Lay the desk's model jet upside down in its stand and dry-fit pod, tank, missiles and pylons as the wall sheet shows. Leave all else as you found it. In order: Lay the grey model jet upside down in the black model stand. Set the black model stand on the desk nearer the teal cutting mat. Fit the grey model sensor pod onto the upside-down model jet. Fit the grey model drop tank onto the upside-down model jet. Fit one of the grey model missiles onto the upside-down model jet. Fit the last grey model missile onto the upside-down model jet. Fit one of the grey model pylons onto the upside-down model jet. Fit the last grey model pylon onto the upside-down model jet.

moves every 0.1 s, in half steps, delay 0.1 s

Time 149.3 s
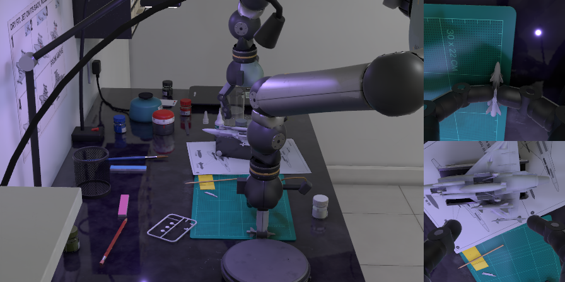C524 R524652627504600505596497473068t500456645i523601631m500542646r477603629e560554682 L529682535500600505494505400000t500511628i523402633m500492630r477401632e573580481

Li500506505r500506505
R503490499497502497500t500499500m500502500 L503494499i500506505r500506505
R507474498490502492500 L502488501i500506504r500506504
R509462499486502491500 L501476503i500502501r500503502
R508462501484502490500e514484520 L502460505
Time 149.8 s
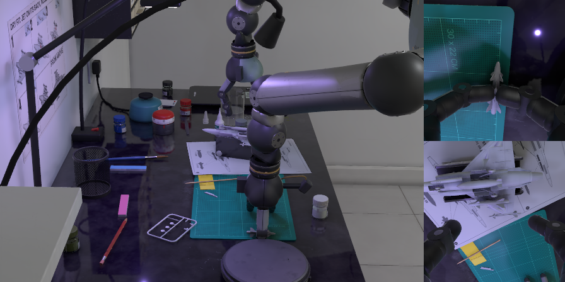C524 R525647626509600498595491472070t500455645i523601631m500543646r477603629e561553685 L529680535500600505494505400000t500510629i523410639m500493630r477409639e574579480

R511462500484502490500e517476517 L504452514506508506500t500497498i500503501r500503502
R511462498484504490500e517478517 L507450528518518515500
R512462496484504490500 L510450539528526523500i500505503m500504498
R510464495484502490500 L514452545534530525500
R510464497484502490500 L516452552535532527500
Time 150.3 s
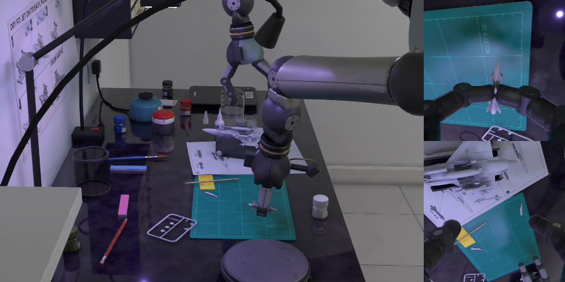C524 R527637625517597483593478471070t500455645i523601631m500543646r477603629e566548691 L531667543488596525475521406000t500510629i523414641m500493630r477412640e584577470

R510466501484502490500 L516452557531530532500
R510466501484504490500 L516452557531528534500
R510464501484504490500 L518454553530528536500
R509464503484502490500 L516454550529526538500
R510466501485502488500 L516452550529524540500
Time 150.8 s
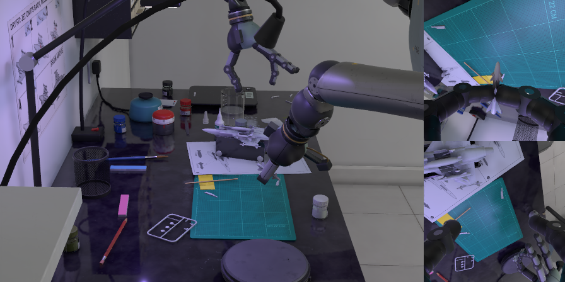C524 R530627624525592469590466473070t500455645i523601631m500543646r477603629e569549697 L534654559470578555442531425000t500510629i523415641m500493630r477412640e600582460

R510468501485502488500 L516452550528522541500
R511468500484502490500 L516456550525520543500
R511466500484502490500 L516456550525520545500
R511466500485502488500 L516456550526518547500e518516496
R509466499485504488500 L514456550524514547500
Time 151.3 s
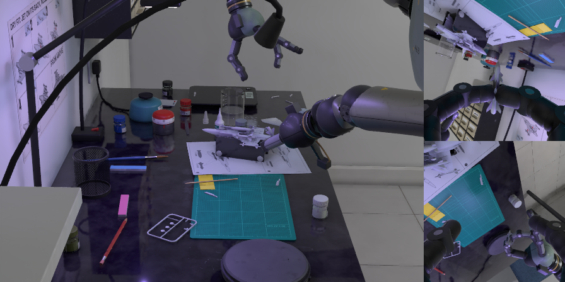C524 R532618624534583456585453477070t500455645i523601631m500543646r477603629e571550701 L538641573457547577419517445000t500510629i523415641m500493630r477412640e611587456

R509466499484504490500 L514454551523510548500
R509466499484502490500 L513454553523508550500
R509466499485502488500 L511456553523508550500
R510466497485502488500 L511456553523504550500
R511466498484502490500 L512456551523500550500
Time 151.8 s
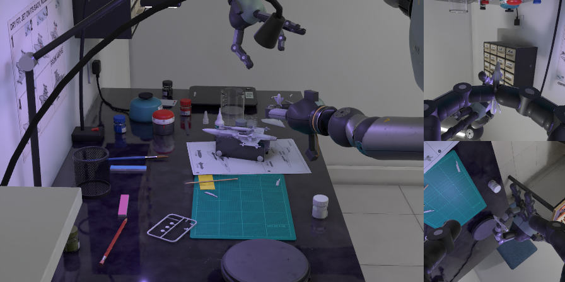C524 R534608623540572444580442482070t500455645i523601631m500543646r477603629e573552705 L540627587451508587413488452000t500510629i523415641m500493631r477412640e605595459

R513466498484502490500 L514454551520498552500
R513466498484502490500 L513454553520496552500e434558549
R512470496483502488500 L513452555523494550500
R511476493485502488500 L511454555523490548500
R514488484488502492500 L512454557523486548500
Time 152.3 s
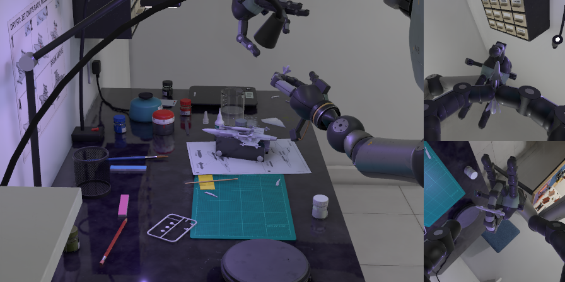C524 R537600621545559433573432490070t500455645i523601631m500543646r477603629e574557710 L543614601452468582428460443000t500510629i523415641m500493631r477412640e589612473

R523504470 L511452559521484548500
R523510472 L509464546517488536500
R512506485 L507482522509494518500
hold
hold
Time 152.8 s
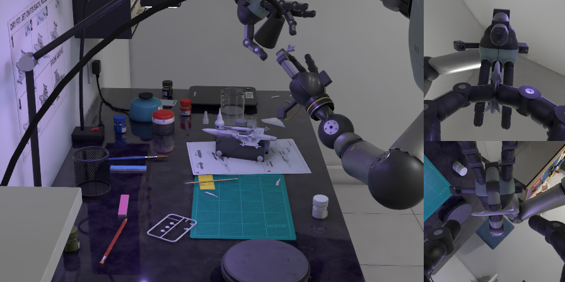C524 R540601616546557432572431491070t500455645i523601631m500543646r477603629e573562711 L545606610457447573446451432000t500510629i523415641m500493631r477412640e581624487

hold
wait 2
R504500499
L501500498
R503500499
hold
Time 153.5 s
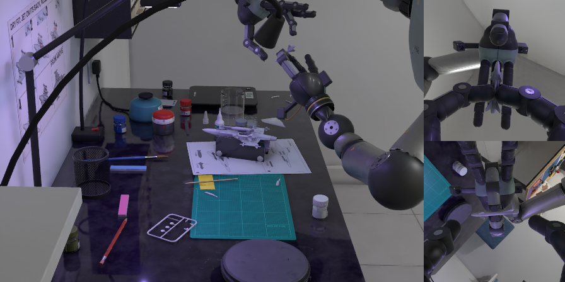C524 R540601616546557432572431491070t500455645i523601631m500543646r477603629e574563712 L544607610457447573445451432000t500510629i523415641m500493631r477412640e581624486

hold
R508502490501496498500
R511508481499492496500
R512510479499492496500
R513510481
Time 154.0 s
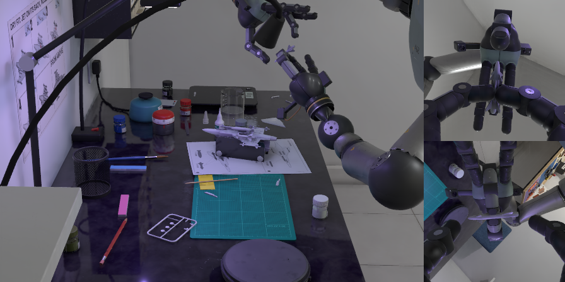C524 R542603613550555434570429494070t500455645i523601631m500543646r477603629e571563709 L544607610457447573445451432000t500510629i523415641m500493631r477412640e581624486

R513508486
R512506491500500500500 L504498501
R508502494
hold
hold
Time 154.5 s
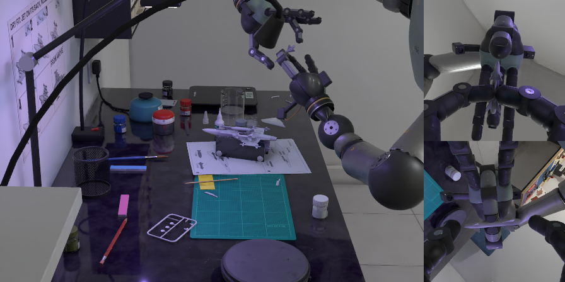C524 R544605611551555434570429494070t500455645i523601631m500543646r477603629e570565709 L544607610457447573445451432000t500510629i523415641m500493631r477412640e581624486

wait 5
R503500499
hold
R503500499
Rt500501500i500502498m500498500
Rt500505500m500495500
hold
Rm500495500
Rt500505500m500495501
Rt500500499m500495501
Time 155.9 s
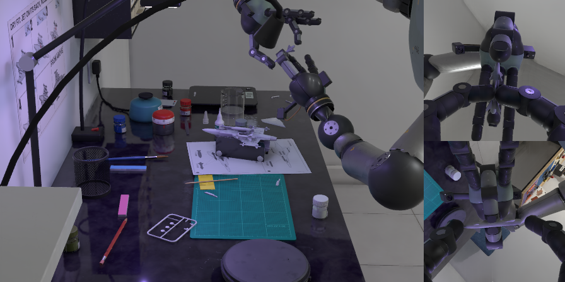C524 R544605611551555434570429494061t500459645i523600632m500538646r477603629e570565709 L544606610457447573445451432000t500510629i523415641m500493631r477412640e581624486

Rt500499500m500495500
Rm500495500
Rt500503500i500502498m500497499r500499501
Rt500505499i500500499m500497499r500496504
Ri500499501m500497499r500495505
Rt500504500
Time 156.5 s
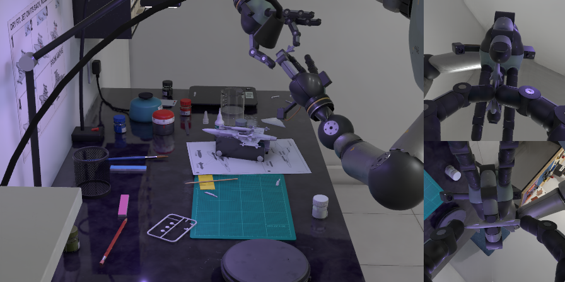C524 R544605611551555434570429494057t500460645i523597634m500534647r477600632e570565709 L544606610457447573445451432000t500510629i523415641m500493631r477412640e581624486

Ri500500499m500496500
Ri500499500
Ri500499501
Ri500496503m500496499r500501499 Lt500498499i500501500
Lt500499499m500501499
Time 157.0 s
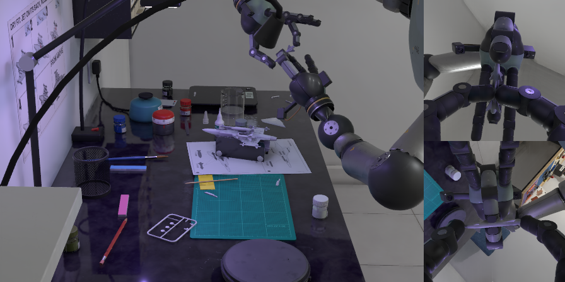C524 R544605611551555434570429494057t500460645i523596635m500534647r477595635e570565709 L544606610457447573445451432000t500510629i523415642m500493631r477412640e581624486

Ri500498501 Lt500501500i500499500m500499500
Ri500499501 Li500499500
Lt500501500m500499500
Lt500502500m500499500
Lt500504500m500497500
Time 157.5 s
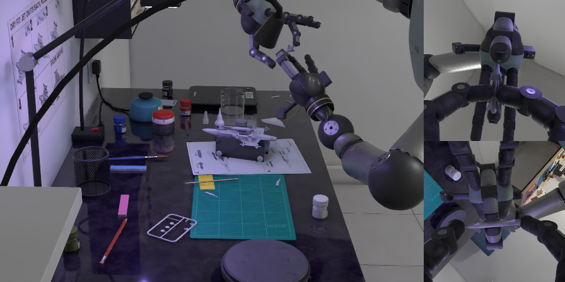C524 R544605611551555434570429494057t500460645i523593637m500534646r477594636e570565709 L544607610457447573445451432002t500511629i523414641m500492631r477412640e581624486

Ri500501499 Lt500507500i500495497m500493500r500495497
Lt500508500i500489493m500491500r500491493
Lt500506500i500488491r500491493
Ri500499500 Li500490493r500496496
Lr500496496
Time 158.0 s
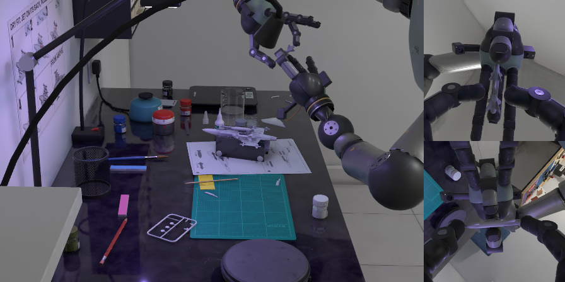C524 R544605611551555434570429494057t500460645i523593636m500534646r477594636e570565709 L544607610457447573445451432019t500519629i523404635m500483631r477406637e581624486

Li500497498
Li500496497r500495496
L503500499i500496496
L506504494i500496497
L511508487i500496496
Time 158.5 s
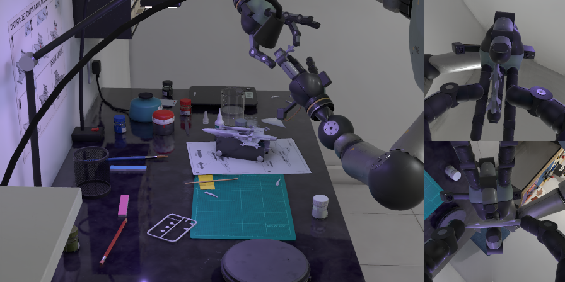C524 R544605611551555434570429494057t500460645i523592637m500534646r477594636e570565709 L545607610457447573445451432021t500520629i523401632m500482631r477405636e581624486

L519518475i500496497r500496497e514496484
L524524468
L517516476r500496497
Lr500496496
Lr500496496
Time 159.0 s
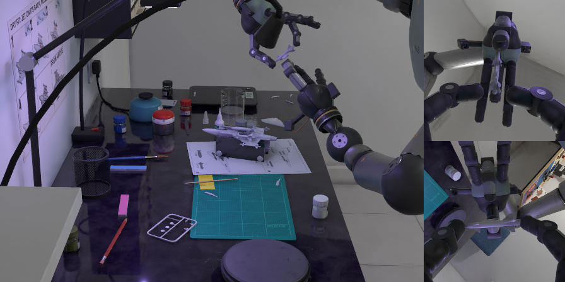C524 R544605611551555434570429494057t500460645i523592637m500534646r477594636e570565709 L548611604457447573445451432021t500520629i523398630m500482631r477401632e585623482

hold
R501504503504500501500 L503502499499502496500t500499500
R494524517513498511500 L502516494497510471500
R487544531522496521500e503456484 L499528491494520445500
R486554540529496525500 L501534492494520432500
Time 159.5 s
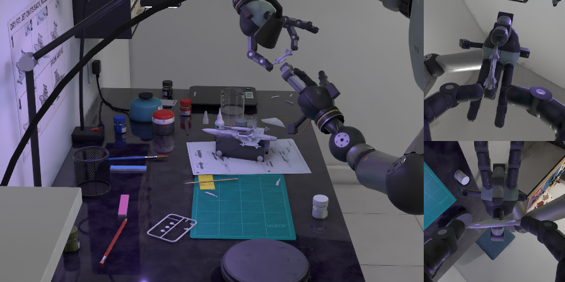C524 R542611615547564440575435489057t500460645i523592637m500534646r477594636e571560707 L548615603452458577431463438020t500519629i523398630m500482631r477398629e588620478

R486558542532498524500 L503534492493516430500e518450462
R484560541530498523500 L503534492493514430500e516446465
R482562540529496525500 L499536491495510428500e515448469
R479564541531496526500 L499536491496504427500e511450474
R478562539532496524500 L498532493495500428500e505448480
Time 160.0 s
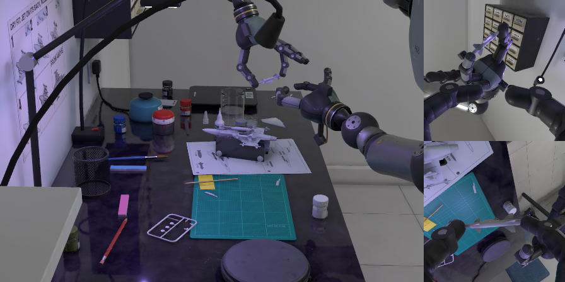C524 R536628626531587463588459477057t500460645i523592637m500535646r477594637e571553704 L548626601446497584417515447020t500519629i523398630m500482631r477398629e592607469

R479564541532496524500 L498534493496494427500e496446486
R479560541530496523500 L498536493495488428500
R481558538530496523500 L499536496495486430500
R484558535528496523500 L499534497494482432500e463438515
R488558530525496519500 L499534497495478435500e450430527
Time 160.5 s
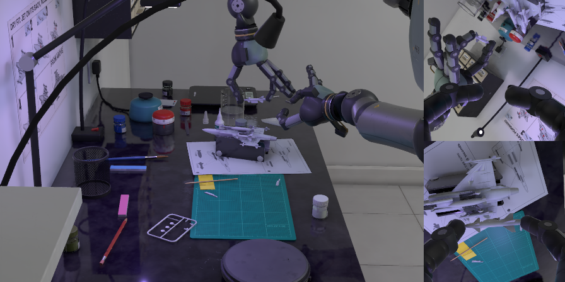C524 R529646638512599491595486472057t500460645i523592637m500535646r477594637e568553699 L547637599448537577450560438020t500519629i523398630m500482631r477398629e588593468

R491556525520498515500 L498534495495474437500
R496552518511498510500 L498532495491470440500
R500552511505500504500 L497532497491466442500
R502538505 L497536497490462444500
R504516501 L495538496488456443500e437430584
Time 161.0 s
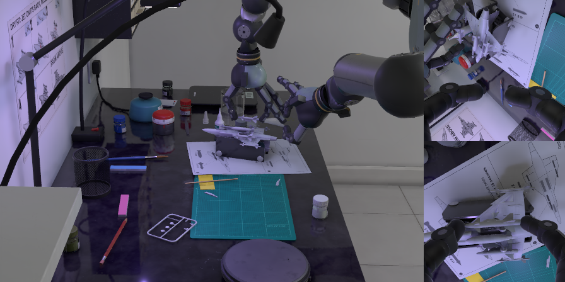C524 R528660642505600501596495473057t500460645i523592637m500535646r477594637e565558696 L545647598457568560507569428020t500519629i523398630m500482631r477398629e573576481

L495536496486452444500
R503498499 L497536497483448445500
L497538497484446450500
L497536497482444455500
L497536497478442460500
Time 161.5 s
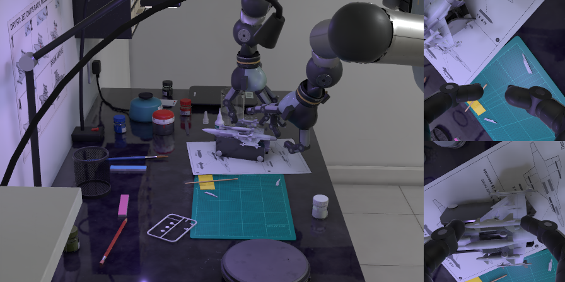C524 R528660642505600501596496473057t500460645i523592637m500535646r477594637e565558696 L544658596474591531568540439020t500519629i523398630m500482631r477397629e560565505

L497536497476440464500e468496593
L497538497477442469500e474504586
L497540497478448473500e477520577
L499544497483464481500e482542553
L501550498492484493500e488546530
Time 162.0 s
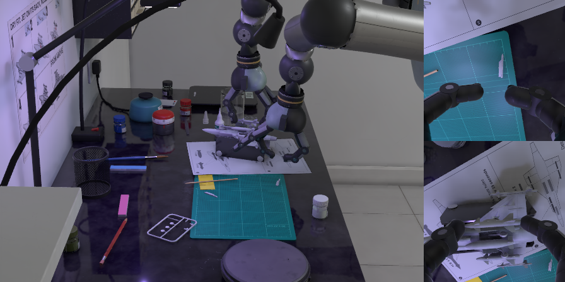C524 R528660642505600501596496473057t500460645i523592637m500535646r477594637e565558696 L543670595492600503597508476020t500519629i523398630m500482631r477397629e553569526

R503498499 L501540496e494528511
L503518497
hold
hold
hold
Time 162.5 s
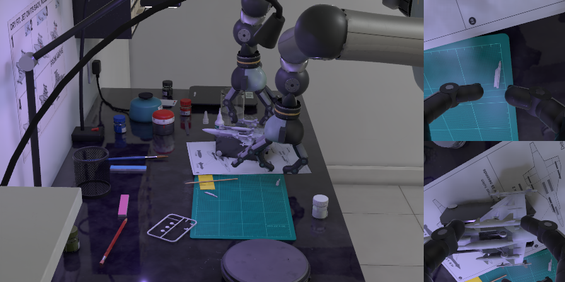C524 R528660642505600501596496473057t500460645i523592637m500535646r477594637e565558696 L543675595492600502597508477020t500519629i523398630m500482631r477398629e552572527

hold
L501498498
R501498498
L501496498
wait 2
L503500499
R503500499
R506504496499498502500
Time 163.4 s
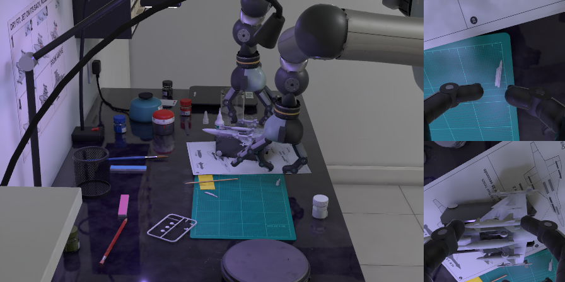C524 R527660642505600501596496473057t500460645i523592637m500535646r477594637e565558696 L543675595492600502597508477020t500519629i523398630m500482631r477398629e552572527

R506508494499498504500
R506508496
R503506497
hold
R501500498
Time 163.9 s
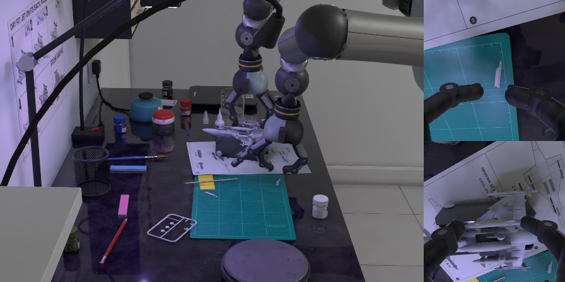C524 R528663641503600500596497474057t500460645i523592637m500534646r477594637e564559697 L543675595492600502597508477020t500519629i523398630m500482631r477398629e552572527

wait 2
R502498501
R502502501502500501500
R502504501
R503506499503500499500
R503504499
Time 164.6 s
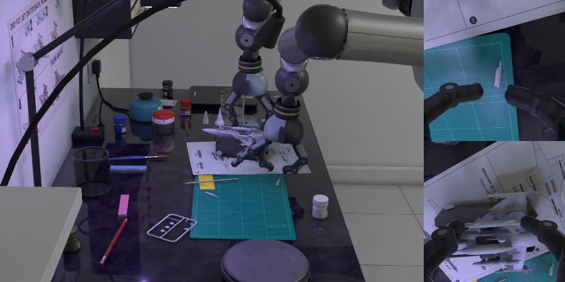C524 R528664641503600501596497473057t500460645i523592637m500534646r477594637e564560696 L543675595492600502597508477020t500519629i523398630m500482631r477397629e552572527

R503504499
hold
hold
R503500499
hold
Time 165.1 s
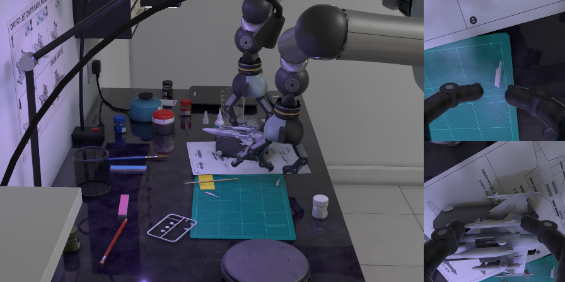C524 R528665641504600502596497473057t500460645i523592637m500534646r477594637e563560695 L543675595492600502597508477020t500519629i523398630m500482631r477398629e552572527

hold
R503498499
R502496501t500502500m500497500r500502498 Lt500499500i500499499m500502499
Rt500501500m500499500r500501499 L501504498t500500499m500501499
Rt500499500m500501500r500501500 L501510496t500498499i500501500m500504498r500502502
R501498498 L503520497t500499500i500498498m500501500r500500501
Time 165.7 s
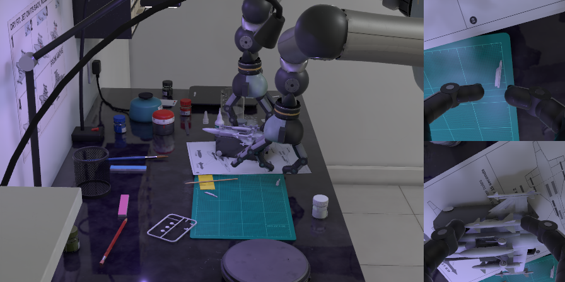C524 R528664641504600502596497473057t500460645i523592637m500535647r477592638e564560696 L543676594492600502597508477018t500519629i523399631m500483630r477398629e552573527

Rt500499500m500501500 L503524499500498500500t500501500i500498498
R503494499t500498500m500501500r500501500 L501522496t500498499i500498498m500503499r500502502
R504488499t500496500m500503500r500501500 L501518496t500499500i500497497m500501500r500500499
R504476499t500496500i500501500m500504500e506486502 L501510496500500500500t500500501
R503464499i500505496m500505500r500504497e508476501 Lt500498500i500497498m500503499r500499499
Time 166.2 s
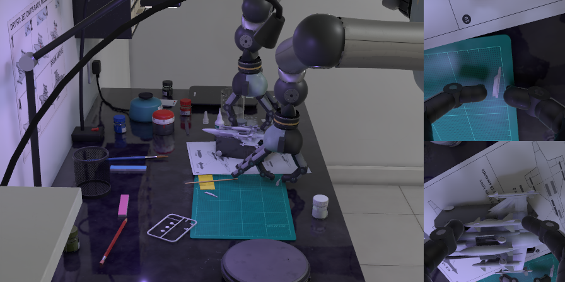C524 R528663641504600502596497474063t500457645i523592637m500537646r477594636e564558696 L543682594493600502597507478014t500518628i523402633m500486630r477400631e551577527

R502448501t500499500i500507495m500504500r500507495e512470502 Lt500499501i500496496m500500501r500497497
R502442501500500500500i500507494r500507494e512472502 Lt500499500m500501500
R503462499t500501500i500506496e508482501 Lt500497499i500501500m500503499r500499499
R503488499r500504496 Lt500499500i500498499m500501500r500496497
R501498498500500500500 Lt500499500m500499501
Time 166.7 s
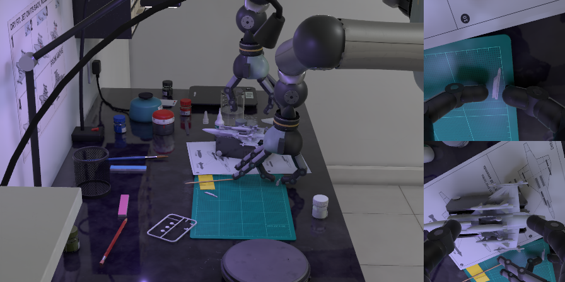C524 R529652642503600501596497474068t500456645i523601630m500542646r477599632e567553697 L543682594493600502597507478011t500516629i523400631m500488629r477402633e551577527

hold
Rr500503498
hold
Ri500500499r500504496 L502500501
Rr500502498 L502502501
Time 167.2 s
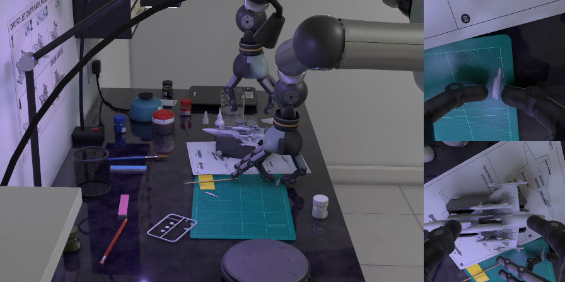C524 R528652641503600501596497474068t500456645i523602630m500542646r477601631e567553697 L543682594493600502597507478012t500516629i523397629m500486631r477397629e551577527

Ri500501499 L503502499t500498500m500502500
Lt500495500m500505500
hold
Lt500496500m500505500
Lt500496500m500505500
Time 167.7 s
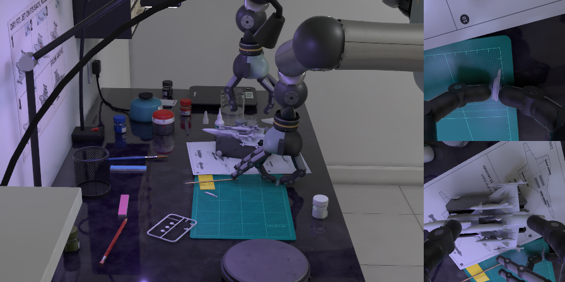C524 R528652641503600501596497474068t500456645i523603629m500542646r477602629e567553697 L543682594493600502597507478004t500512629i523397629m500491631r477397629e551577527

Lt500496500m500505500
L500500500t500499500m500501500
Lt500500498i500502502m500503497r500502502
Li500504504r500504503
L503500499t500498499m500504498r500504504
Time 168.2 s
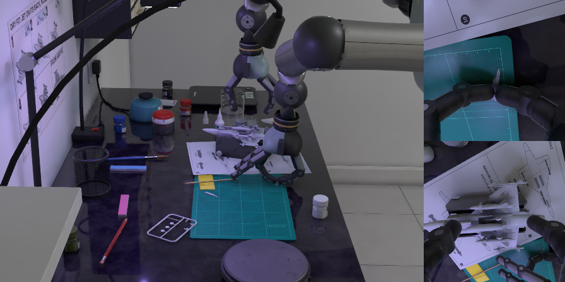C524 R528652641503600501596497474068t500456645i523603629m500542646r477602629e567553697 L543682594493600502597507478000t500511629i523398630m500493631r477398630e551577527

Li500503503r500504503
Rm500501500 Li500502502r500505504
Rt500495501m500505501
Rt500485503m500515503
Rt500476501m500524501
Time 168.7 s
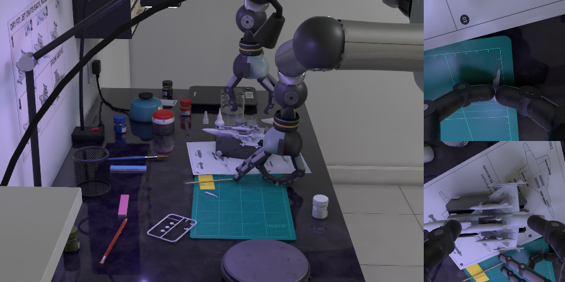C524 R528652641503600501596497474073t500454646i523603629m500545647r477602629e567553697 L543682594493600502597507478000t500510629i523402634m500493631r477405635e551577527

Rt500473499m500525499
Rt500482498m500518498
Rm500509498
Rt500496498
Rt500497499
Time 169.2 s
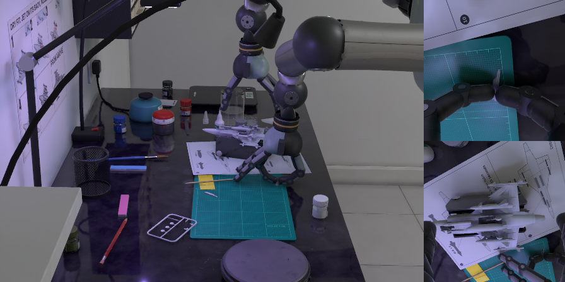C524 R528652641503600501596497474126t500427646i523603629m500573647r477602629e567553697 L543682594493600502597507478000t500510629i523402634m500493631r477406636e551577527

Rt500499499m500499500
R501494496t500504500m500495500 L503492499
R503490492t500508500m500492500 L503482499i500501500r500501501
R505488491498500499500t500510500m500490500 L503464492
R507490492t500510499m500490499 L503446484i500501501
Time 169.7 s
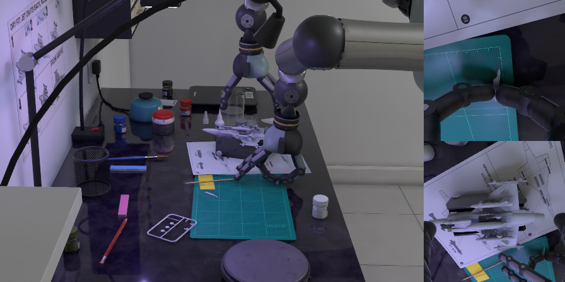C524 R528651641503600501596497474118t500431646i523603629m500567647r477602629e567552696 L543680594493600502597507478000t500510629i523404634m500493631r477406636e552575526

R505490491t500508499m500490499 L502442482i500503502r500499499
R506490489t500507500m500490500 L500446483500502500500
R504488489t500506500m500490500 L498456487503510499500i500502501e510470478
R501488490t500506500m500489500 L498466493504522499500i500501501r500501500
R501488492498500499500t500507500m500488496 L501478498505532498500
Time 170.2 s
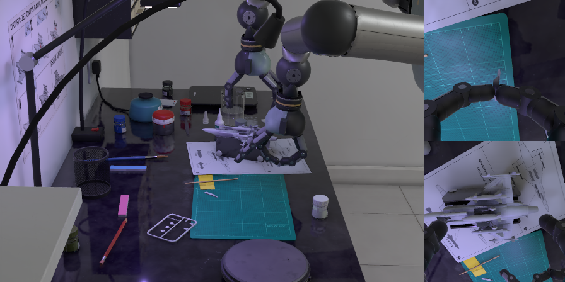C524 R529648638504600500596496474091t500442645i523603629m500551647r477602629e567551695 L543666590493600503596508473000t500510629i523407636m500493631r477405636e554567519

R503488492t500508499m500488491 L501486503507538498500
R505488493t500509499m500489487 L501490504509540499500
R507488492501500498500t500509498m500490488 L501490504509542499500
R505488491t500509494m500496493 L501492504511542500500e507496479
R503488491t500509492m500498497 L500492506510542501500
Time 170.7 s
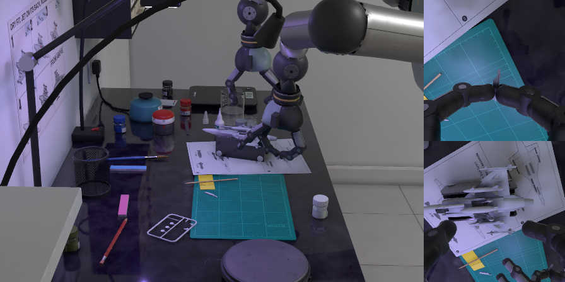C524 R530645636505600500596495474061t500453644i523603629m500532632r477602629e567549694 L543663591497599513579510440000t500510629i523407637m500493631r477407636e556565513

R505488491498500499500t500509488m500499499 L501492504509542503500
R505490491t500508490 L501492504512542502500
R505490493t500503495 L501492504511540504500
R505488493t500502496 L499490504513540506500
R505488493t500502498e501490492 L501490504513540506500
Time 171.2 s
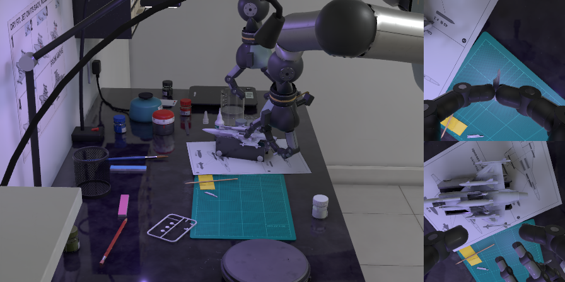C524 R530643634505600499596494474047t500466631i523603629m500531631r477602629e567548693 L542661593501597523549519415000t500510629i523407637m500493631r477407636e558566507

R505488493498500499500t500500502i500499501m500498499e504484489 L500490506513540505500
R505490493i500496504m500497499r500496503e504484489 L500490506513540506500e506496487
R503490492t500501499i500500501m500501500r500501500e502486488 L500490506514540509500
R503490491t500502498m500501501r500501499 L502490507514540509500
R503488491 L500492506514538509500
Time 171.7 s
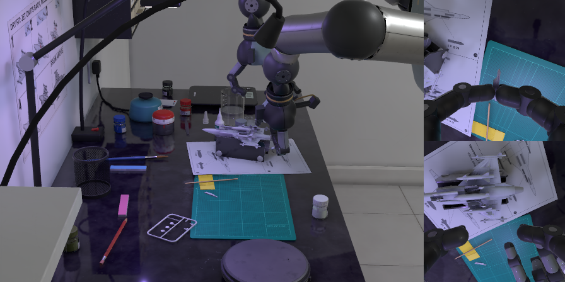C524 R531640632506600498596494474045t500467630i523602630m500529630r477601630e568544691 L542658594506594534512533406000t500510629i523407637m500493631r477407636e560565503

R505486493499502497500i500501499 L498494506513538511500
R505486493i500502498 L500494506515538512500
R505488493 L501492504515538512500
R505490491 L501492504516538514500
R503490491 L501492504516538514500e505498491
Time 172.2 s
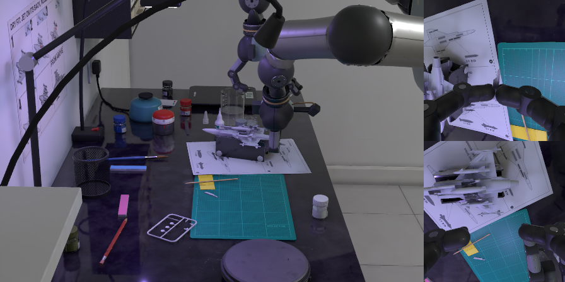C524 R532637630507600497596493473045t500468629i523601631m500530631r477602629e569543690 L541656596510590543474544414000t500510629i523407637m500493631r477407636e562567499

R503490491 L502490505516536514500
R503488492498500499500 L500488506516536516500
R503486492 L500490506516536516500
R503486492 L499492508517536517500
R503488491 L502494507517534517500
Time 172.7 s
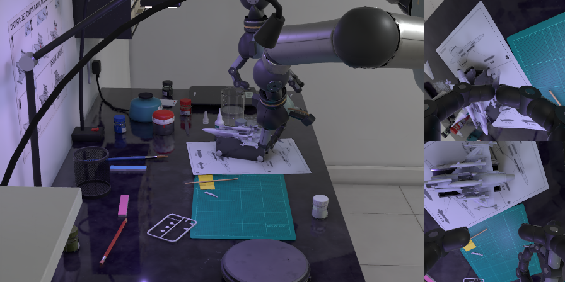C524 R532634627507600497596492473045t500468629i523601631m500530631r477602629e569542689 L541654598514584552441550437000t500510629i523407637m500493631r477407636e564567496

R505490491498500499500 L501492504517534519500
R506490494 L501492504519534519500
R504490495 L502492507519532519500
R503490492 L502492507518532521500e501504496
R505490493 L500494506520532522500e501502496
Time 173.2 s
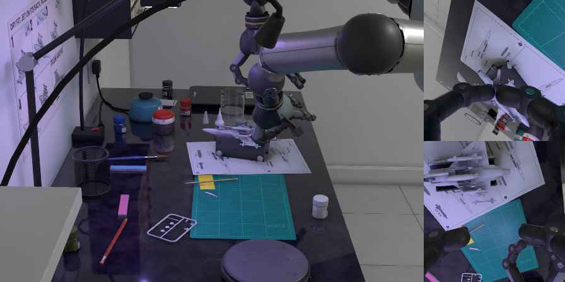C524 R532632625508600496596492473045t500468629i523601631m500530631r477602629e569540688 L541652600518577561416545468000t500510629i523407637m500493631r477407636e565568494

R505490493 L500494506520532522500
R505488493499500497500 L500494506520530522500
R505488493 L500492506519530524500
R505488493 L500492506521530524500
R505488493 L502492507521528524500
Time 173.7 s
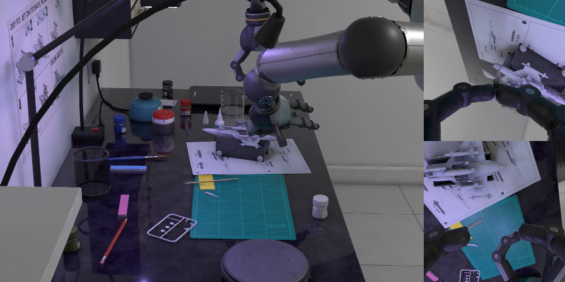C524 R533629623509599495596490473045t500468629i523601631m500530631r477602629e569539687 L540650602522569569404527503000t500510629i523407637m500493631r477407636e565570492

R505488493498500499500 L504492508521528524500
R505490491 L503492510521528526500
R505490493e503490491 L501494509521526526500
R505488493e506484487 L500494506521526524500
R505488493e506484487 L500492506522526527500
